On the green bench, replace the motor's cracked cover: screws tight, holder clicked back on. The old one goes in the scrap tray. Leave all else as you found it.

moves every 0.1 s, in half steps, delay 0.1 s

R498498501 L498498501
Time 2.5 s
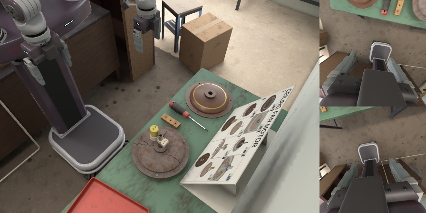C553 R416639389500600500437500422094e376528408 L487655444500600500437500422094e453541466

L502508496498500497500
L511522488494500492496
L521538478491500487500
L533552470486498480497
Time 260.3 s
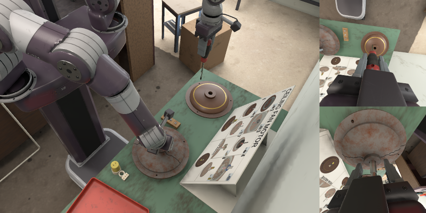C553 R500696356516590541406500535064e457584344 L541651428500600500567500574033e496540435

R498498501520500494500
R498498501511500495500
hold
hold
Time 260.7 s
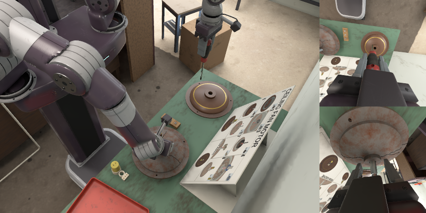C553 R501696356519585549406500535064e456587341 L541651428500600500567500574033e496540435

R496502501500500500496
R494504502
R496504501
R497504499
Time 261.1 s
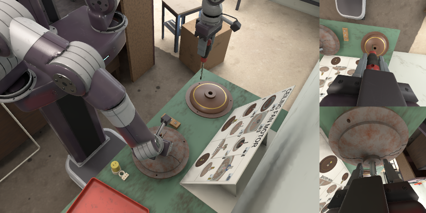C553 R500696357519585549406500535060e456588341 L541651428500600500567500574033e496540435

hold
hold
R498498501500500500460
R498498501500500500460
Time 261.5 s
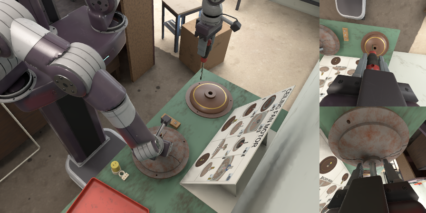C553 R500697357519585549406500535048e456588341 L541651428500600500567500574033e496540435

R497498499500500500460
R497498499500500500490
R497498499500500500490
R497498499500500500490
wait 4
R497496499
R497494499
R497492499
R497490499
R497488499
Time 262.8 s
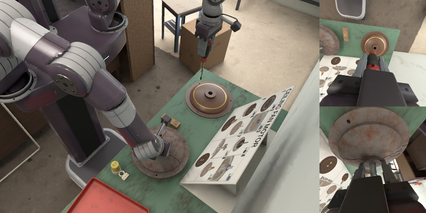C553 R500696357518585549406500535049e456588341 L541651428500600500567500574033e496540435

R497486499
R499486498
R499484498
R496486498
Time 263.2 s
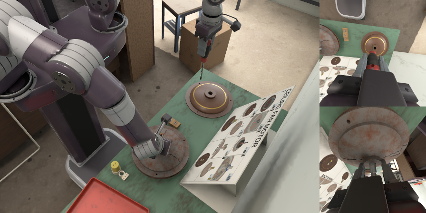C553 R500694357518585549406500535049e456586341 L541651428500600500567500574033e496540435

hold
hold
hold
R498486501
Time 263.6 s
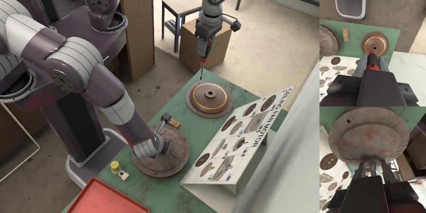C553 R500693356518585549406500535049e456585341 L541651428500600500567500574033e496540435

R498474501
R497462499
R496452498
R496448498502500499500
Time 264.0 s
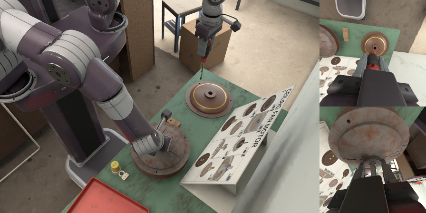C553 R500687356518585549407500535049e454579342 L541651428500600500567500574033e496540435

R497446502
R497446502
R498448501
R500450500e483472507
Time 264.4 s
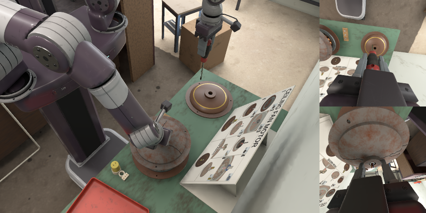C553 R500676357519585550407500536049e451571343 L541651428500600500567500574033e496540435

R500450500
R497448499
R498448497
R496458498
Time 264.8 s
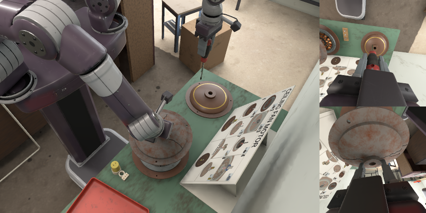C553 R500666356519585550407500536049e448564345 L541651428500600500567500574033e495541435

R497470499
R498484501
R498492501
hold
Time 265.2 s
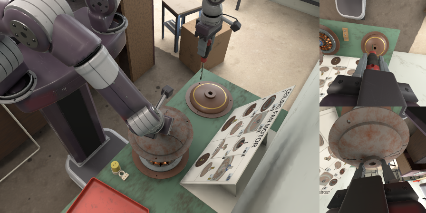C553 R500662356519585550406500535049e447562345 L541651428500600500567500574033e495541435

hold
R487494485500504500500
R474490467500508500500
R459490448500512500500
R448494436500516500500
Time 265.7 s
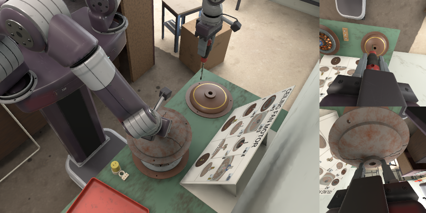C553 R497661352521585549408500539049e443560342 L541651429500600500567500574033e495541435

R447496430500518500500
R447498427500518500500
R445502428500518500500
R447504427498518501500
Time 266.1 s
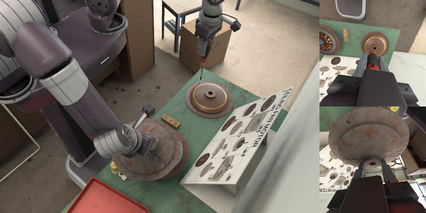C553 R487661337527584546414500551049e435558335 L541651428500600500567500574033e495541435

R445506428498518501500
R444506427500518500500
R444504427500520500500
R445502428498520501500
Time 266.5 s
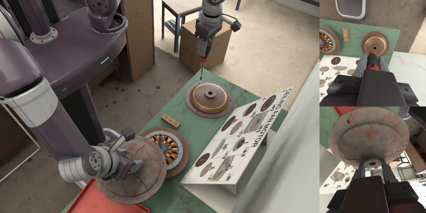C553 R476663321533584542422500562049e428558327 L541651428500600500567500574033e495541435

R446508433498518501500
R448516436501518502500
R453532443501516502500
R457546445498512501500
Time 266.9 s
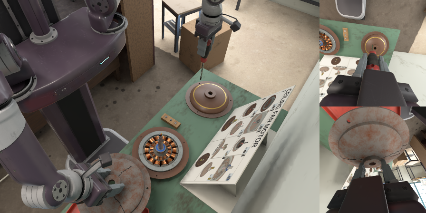C553 R465666307538584537431499572049e421562319 L541651428500600500567500574033e495541435

R460558450497510499500
R463562453500510500500
R465566456500510500500
R467566460498510501500
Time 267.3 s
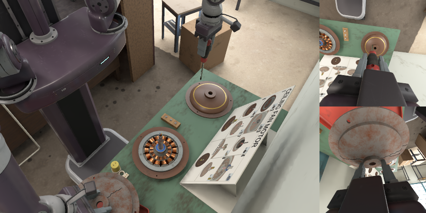C553 R457679297541584535437499577049e418573310 L541651428500600500567500574033e495541435

R473554468498508501500
R478538476498506501500
R488518489
hold
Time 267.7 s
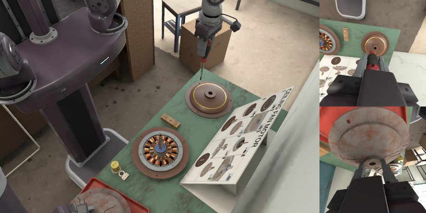C553 R452690290542585532441499581049e415581305 L540651428500600500567500574033e495541435

hold
hold
R498496501
hold
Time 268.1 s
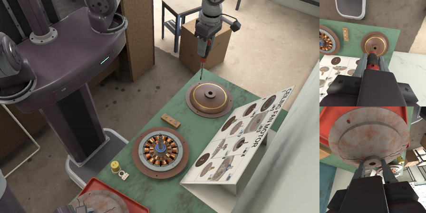C553 R452690290542585532441499581049e416581305 L541651428500600500567500574033e495541435

hold
R499496503
hold
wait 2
R496508501
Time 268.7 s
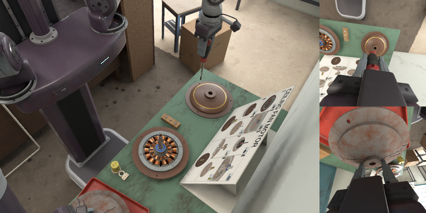C553 R452690290542585532441499581049e416581305 L541651428500600500567500574033e495541435

R494524502
R494536502
R496540501
R498538501
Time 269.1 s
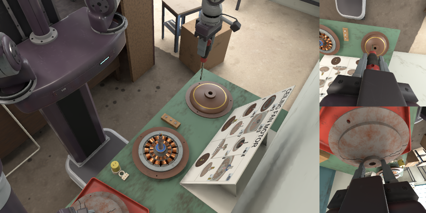C553 R452697290542585532441499580049e416588303 L541651428500600500567500574033e495541435

R497532502
R497522502
R498516501
R498510501
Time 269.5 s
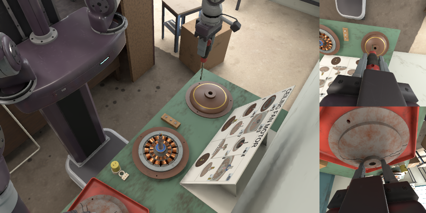C553 R451704290542585532441499581049e416593302 L540651428500600500567500574033e495541435

R498506501
R497502502
R497502502
hold
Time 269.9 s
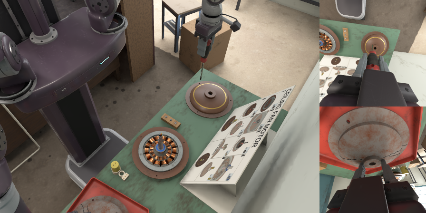C553 R451705290542585532441500581049e416594302 L541651428500600500567500574033e495541435

hold
hold
R499504503500500500518
hold
hold
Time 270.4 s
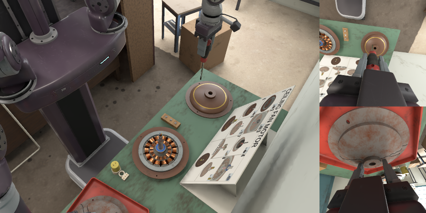C553 R451705290543585532441499581067e416595302 L540651428500600500567500574033e495541435

R498498501
R497494502
R497490502
R498482501
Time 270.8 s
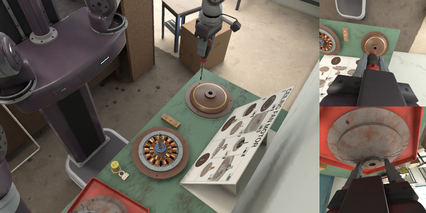C553 R451705290542585532441500581067e416594302 L541651428500600500567500574033e495541435

R499474503
R501468504
R504466509
R507456514
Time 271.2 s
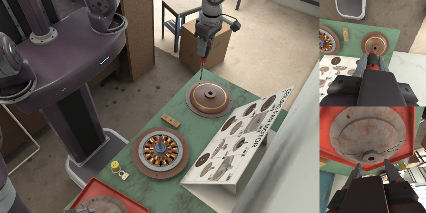C553 R452699291542585531441500581067e416589304 L540651428500600500567500574033e495541435

R511442519
R512432521
R512428521
R512426521
